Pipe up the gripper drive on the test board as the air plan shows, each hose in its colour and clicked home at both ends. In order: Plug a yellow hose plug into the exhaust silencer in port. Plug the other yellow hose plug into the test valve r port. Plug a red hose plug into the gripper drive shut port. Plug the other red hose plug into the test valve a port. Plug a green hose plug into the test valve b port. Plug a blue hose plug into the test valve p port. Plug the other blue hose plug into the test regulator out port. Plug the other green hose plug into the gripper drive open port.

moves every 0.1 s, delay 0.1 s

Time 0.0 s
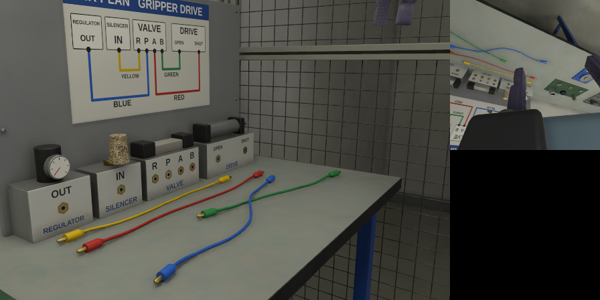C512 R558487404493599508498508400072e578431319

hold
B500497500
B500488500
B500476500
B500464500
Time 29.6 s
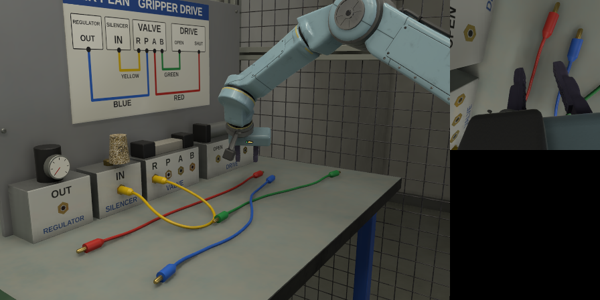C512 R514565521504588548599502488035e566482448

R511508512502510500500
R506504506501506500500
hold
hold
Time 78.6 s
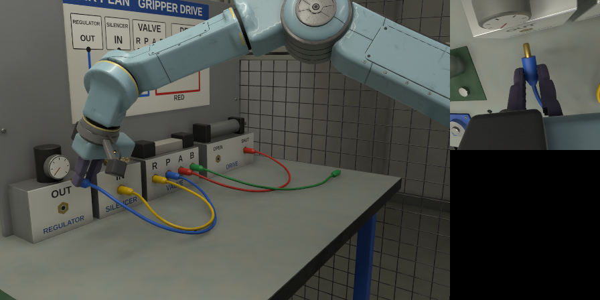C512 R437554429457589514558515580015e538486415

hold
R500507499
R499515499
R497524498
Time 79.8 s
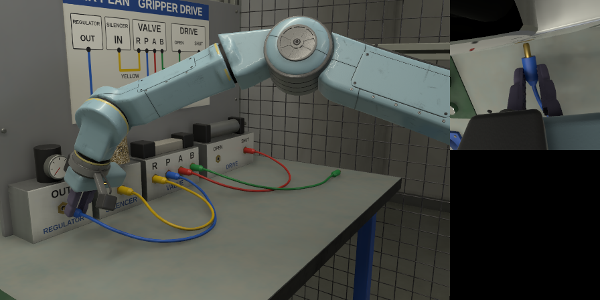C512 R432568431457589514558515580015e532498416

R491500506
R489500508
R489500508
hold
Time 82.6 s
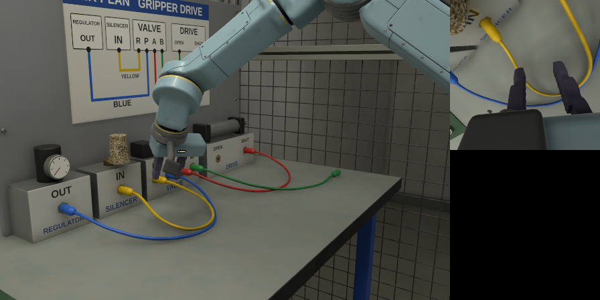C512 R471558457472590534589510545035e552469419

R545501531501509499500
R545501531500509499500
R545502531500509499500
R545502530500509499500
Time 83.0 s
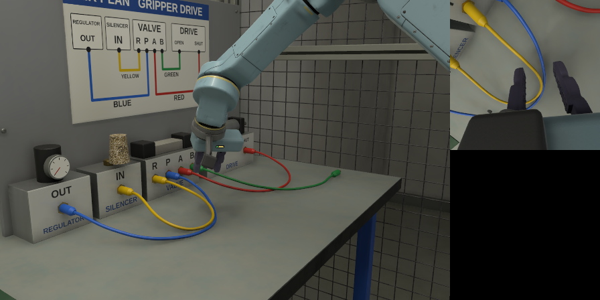C512 R491558470478590538594509533035e561462422

R545502530500509499500e519493513
R545502531500508499500e520494514
R545503531500508499500e518496513
R544504531500509499500e516498512
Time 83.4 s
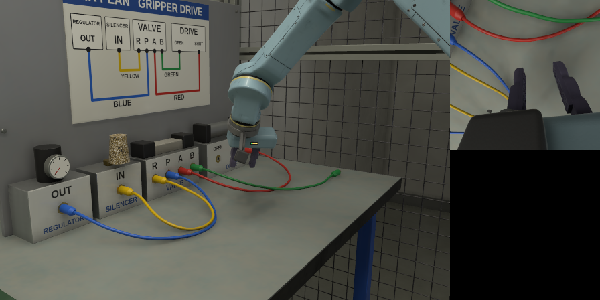C512 R511559484484590541598508520035e569459427

R545504532500509499500e516499513
R545504531500509499500e516500514
R545504531501509499500e517501515
R544505531500509499500e516503515
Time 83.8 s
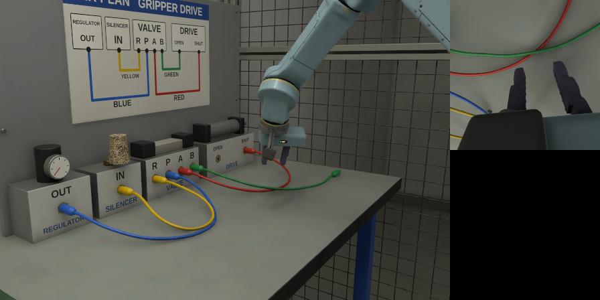C512 R530561498491590543600507507035e577458433

R544505531500510499500e515505516
R544506532500510499500
R545507532500510498500
R545508532500511498500
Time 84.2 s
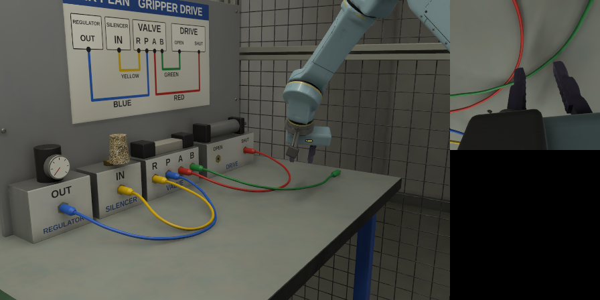C512 R549563511499590544600505493035e584460440

R542508531500512499500
R542510530500513499500
R535509526500512499500
R524507518500510499500
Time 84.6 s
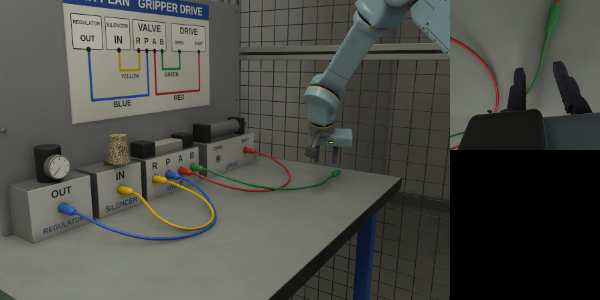C512 R568567525508590543597503475035e589465448

R513504510500506499500
R505502504
hold
hold
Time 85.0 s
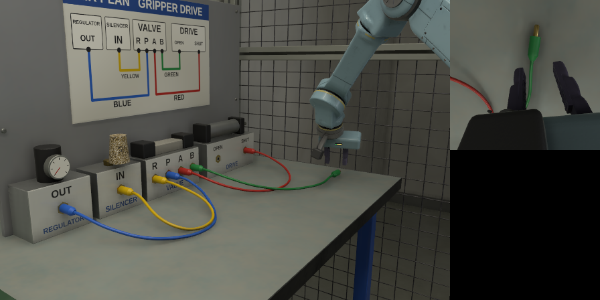C512 R575569531513590541594502466035e590468451

hold
R502505504
R503511508
R504518511500499500500
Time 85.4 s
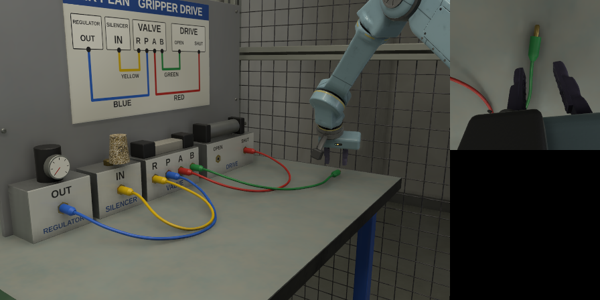C512 R575570531513590542594502466035e590469452

R503520511e504516513
R503518508e503514512
R502512506500500500466e500510507
R502506503
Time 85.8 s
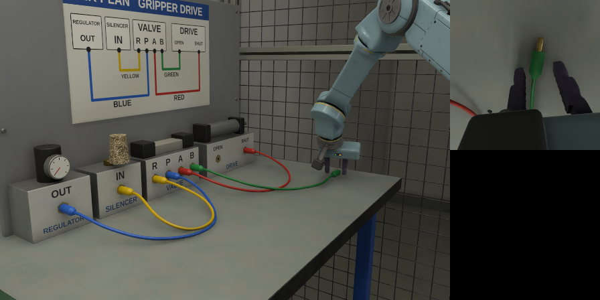C512 R577578536513590541594502467035e591476457

R503503500
hold
hold
hold
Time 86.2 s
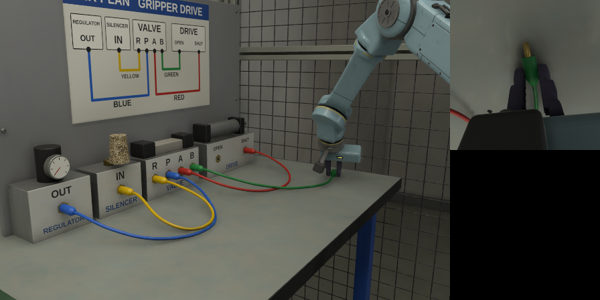C512 R578579536513590542594502467016e591477458

hold
hold
R500493500500499500500
R498486500500498500500
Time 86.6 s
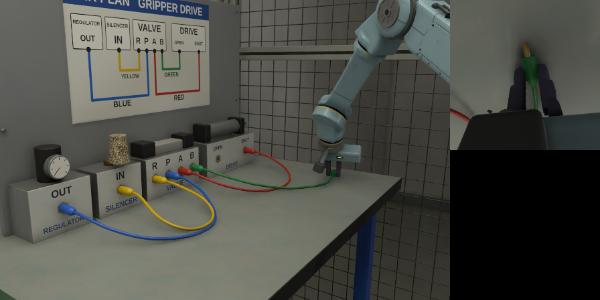C512 R578579536513590541594502467015e591477458

R493480499500492500500
R485477498500486499500
R480477496499483498500
R474477495499482498500
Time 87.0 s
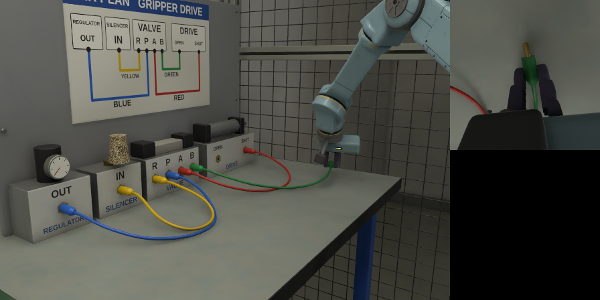C512 R575572536509590543597501478015e594472456

R469480494500481499500
R466481494500481499500
R464483493500482499500
R461485493500482499500
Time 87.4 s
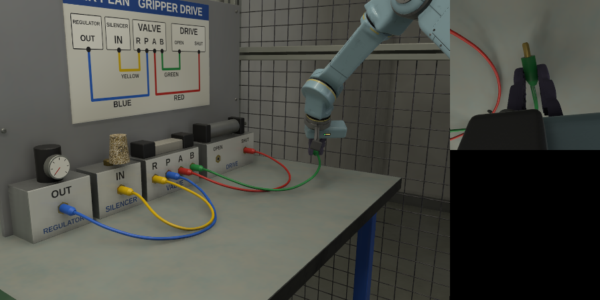C512 R562562533499590543600498506015e596468453

R458486492501482498500
R457488492501482498500
R457491493501482499500
R457493494500482499500
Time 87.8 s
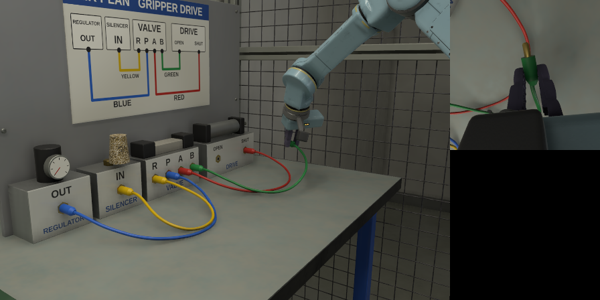C512 R544556530490590543595495532015e593468452

R456495494500481499500
R458496494501481499500e492514508
R461498496501482499500e491516509
R462499498501482499500e489518509
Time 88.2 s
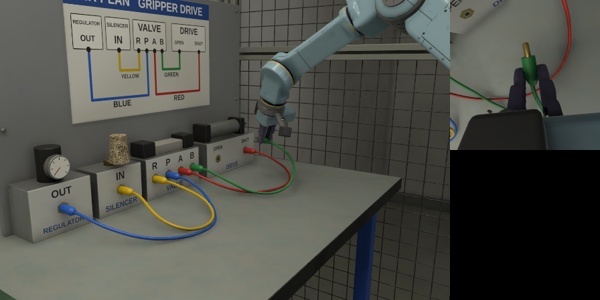C512 R525554527480590539582493557015e589473455

R465502498501482500500e489519509
R470503499502484500500e491519509
R479503501501488500500
R487502501501492500500
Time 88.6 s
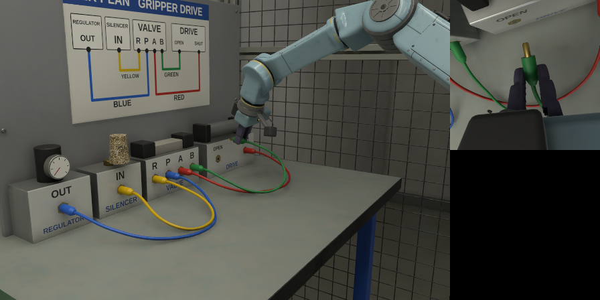C512 R510554526471589534564491576015e585481459

R494501501501496500500
hold
hold
hold
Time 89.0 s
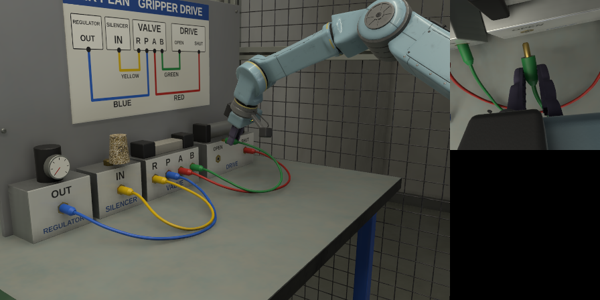C512 R507555526469589533558490581015e583484460

R501507501
R501516501
R502525503499500500500
R501528504499500499500
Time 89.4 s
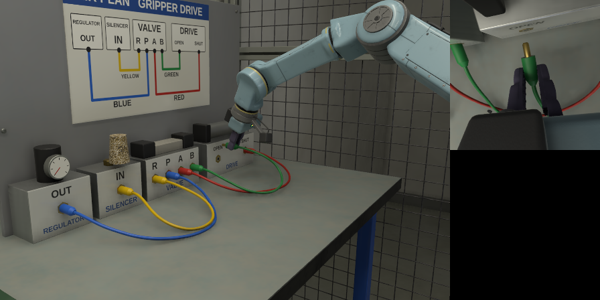C512 R507559527469589533558490581015e583486461

R499526506
R494517506
R493509505
R493503505500501500500
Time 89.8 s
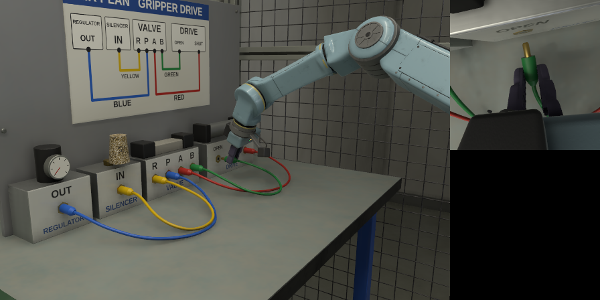C512 R506569529470590532558490581015e581493463

R493499505
R493499505
R492501506
R491500507
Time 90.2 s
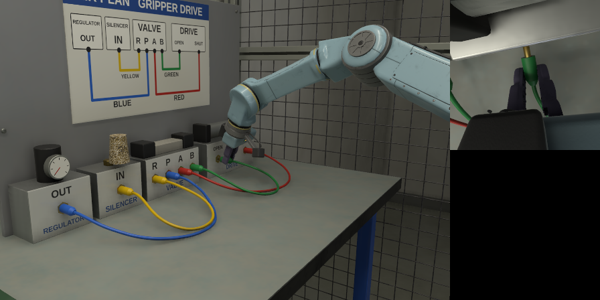C512 R503569531470590532559490580015e577497463

R489500508
R490500508
R490500508
R494500505
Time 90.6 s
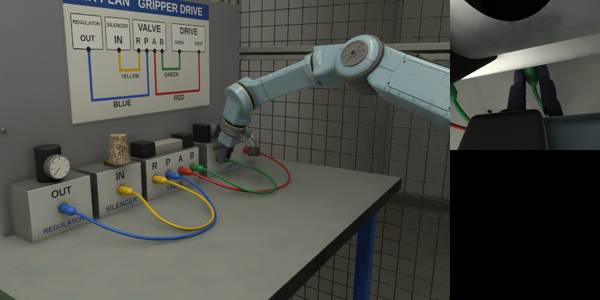C512 R501569533472591531559491580015e573502463

R498500503
R501500500
hold
hold
